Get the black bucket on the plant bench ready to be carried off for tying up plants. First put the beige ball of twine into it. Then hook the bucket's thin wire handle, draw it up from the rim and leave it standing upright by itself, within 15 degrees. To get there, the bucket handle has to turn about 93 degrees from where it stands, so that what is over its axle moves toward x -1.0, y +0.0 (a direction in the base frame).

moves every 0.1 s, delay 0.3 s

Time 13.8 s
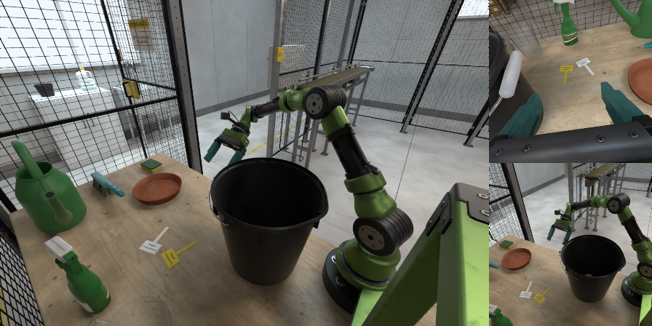C531 R478588395448557436422500563094e549528371

R511499489500499500500
R507494493
R504489496
R501483499
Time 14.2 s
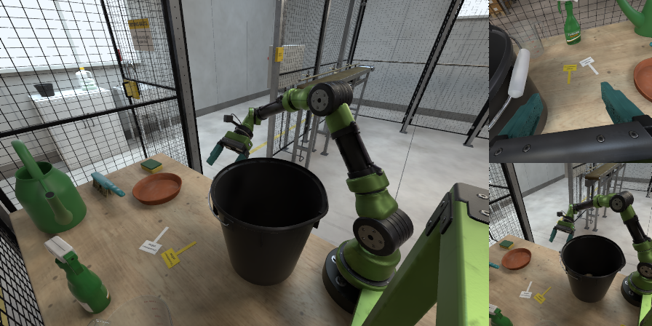C531 R481589390448557436422500563094e551525368

R500478500
R501474499
R502471498
R504469496
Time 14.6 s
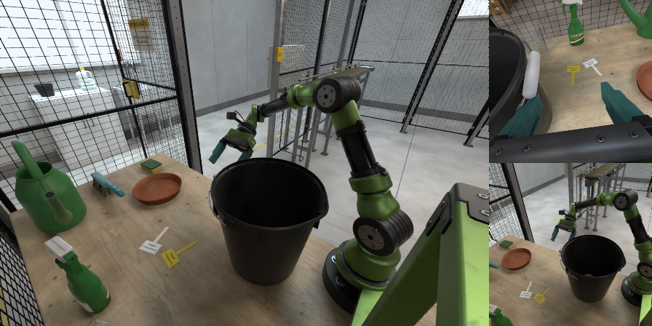C531 R483584389449557436422500563094e553523365

R507467494
R511466491
R515465488
R519466484
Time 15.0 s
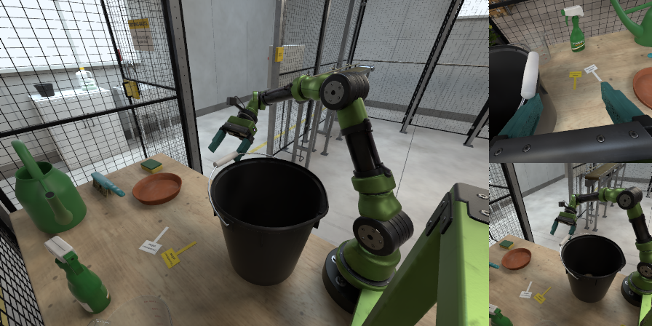C531 R484572388449557436422500562094e555520362

R523468482
R526473480
R527478479
R526484479
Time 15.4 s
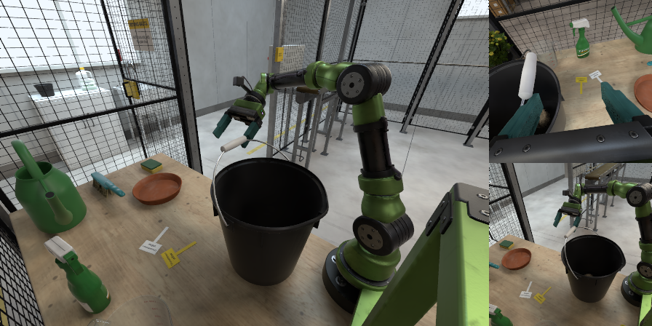C531 R491558383449558436422500563094e561515354

R524488480
R520493484
R515496488
R510498492
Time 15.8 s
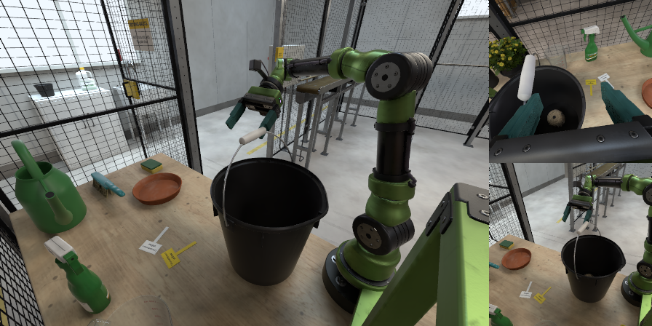C531 R502548374448557436422499563094e569510343

R506499495
R503500498
hold
hold
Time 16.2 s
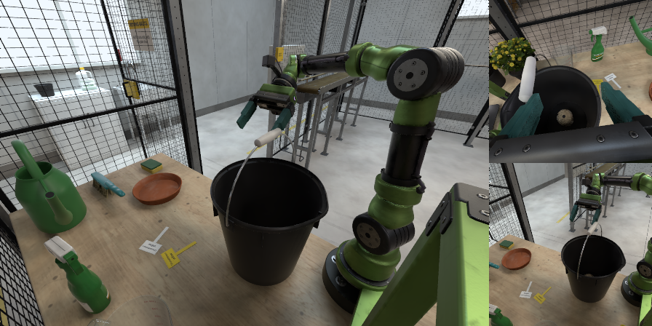C531 R509545369448557436422500563094e573508336

R499499507
R498497515
R499494525
R501492532
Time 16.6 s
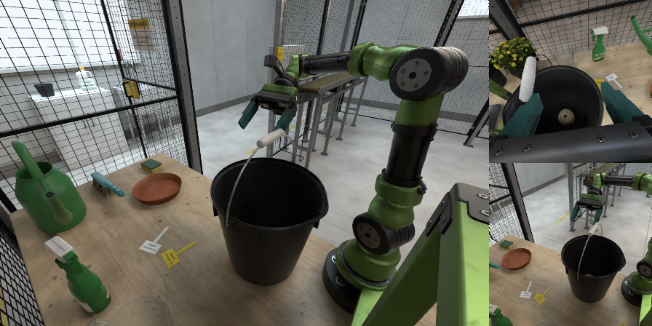C531 R509545368449557436422500562094e573508335

R505491536
R508491535
R508493529
R506495520
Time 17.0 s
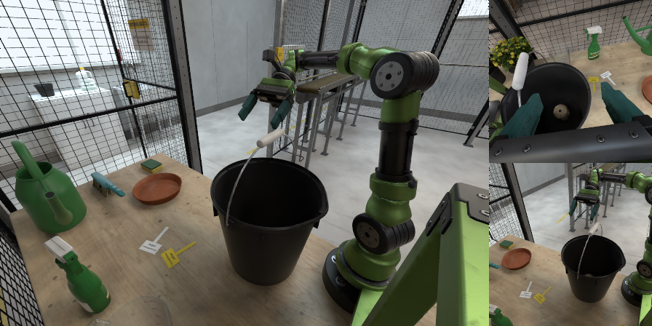C531 R509543380449557436422500562094e570510344

R504497510
R501499503
hold
hold
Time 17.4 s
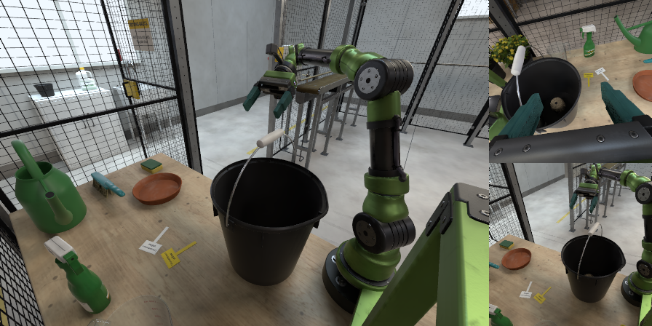C531 R512540391449557436422500562094e568514354

hold
hold
hold
hold
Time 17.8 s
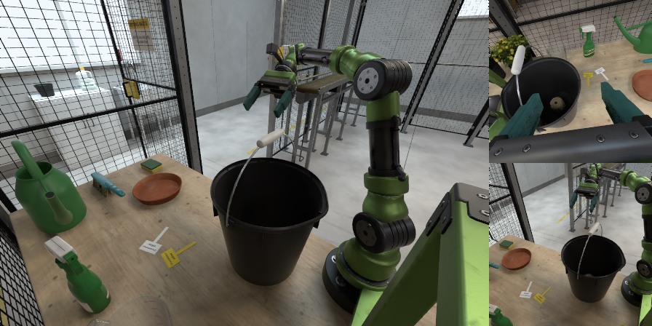C531 R512540391449557436422500562094e568514355

hold
hold
hold
hold
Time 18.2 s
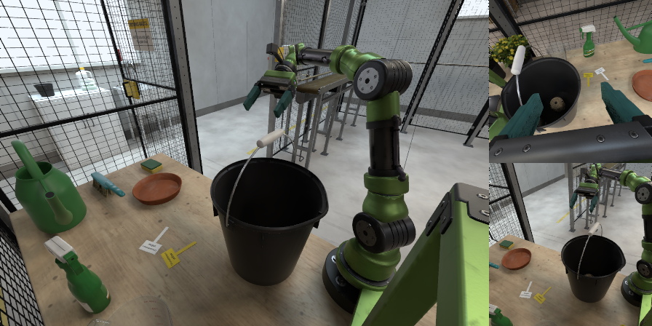C531 R512540391449557436422500562094e568514355

done
